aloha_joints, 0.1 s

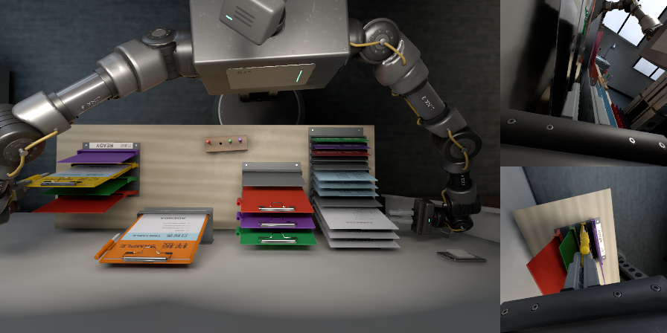R joints -49 132 -15 59 -54 56 0, 369 -756 1120, -25 -1 -97, -97 6 25, 3. L joints 66 48 -103 37 -13 103 -122, 547 404 1015, -8 -99 -6, -96 6 26, 14. Torso joints 831. Base. Camera 391 -56 2106, -4 -1 -100, 6 100 -1
[1.146, 0.830, -1.790, 0.647, -0.224, 1.806, -2.122, 0.13, -0.854, 2.297, -0.269, 1.029, -0.939, 0.979, 0.005, 0.03, 0.831, 0.000, 0.000, 0.000]

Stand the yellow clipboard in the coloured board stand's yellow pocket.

[1.146, 0.830, -1.790, 0.651, -0.224, 1.803, -2.122, 0.13, -0.858, 2.294, -0.272, 1.018, -0.938, 1.003, 0.002, 0.12, 0.830, 0.000, 0.000, 0.000]
